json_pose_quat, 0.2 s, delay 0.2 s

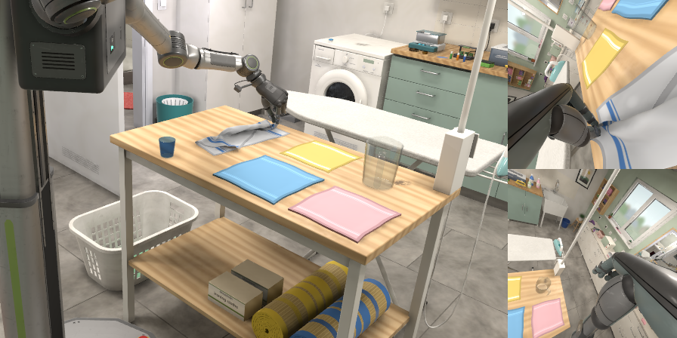R 707 70 1697, 0 0 -100, 100 0 0, 114, tips 18 -13 147, 25 124 148, 5 125 149, -15 125 145, -33 123 122. L 648 711 905, 23 30 -93, -79 61 0, 0, tips 18 -45 148, 20 -62 150, 8 -53 75, -12 -51 67, -26 -50 60. Camera 369 -1371 1618, 9 91 -41, 100 -7 7
{"right": {"position": [0.707, 0.070, 1.697], "rotation": [0.000, -0.707, -0.707, 0.002], "gripper": 0.114, "thumb": [0.018, -0.013, 0.147], "index": [0.025, 0.124, 0.148], "middle": [0.005, 0.125, 0.149], "ring": [-0.015, 0.125, 0.145], "little": [-0.033, 0.123, 0.122]}, "left": {"position": [0.648, 0.711, 0.905], "rotation": [0.171, -0.431, 0.882, 0.084], "gripper": 0.000, "thumb": [0.018, -0.045, 0.148], "index": [0.020, -0.062, 0.150], "middle": [0.008, -0.053, 0.075], "ring": [-0.012, -0.051, 0.067], "little": [-0.026, -0.050, 0.060]}}

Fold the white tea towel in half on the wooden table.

{"right": {"position": [0.708, 0.070, 1.697]}, "left": {"position": [0.653, 0.705, 0.910], "gripper": 0.021, "thumb": [0.018, -0.026, 0.148], "index": [0.017, -0.086, 0.150], "middle": [0.008, -0.052, 0.088], "ring": [-0.012, -0.048, 0.076], "little": [-0.025, -0.047, 0.068]}}
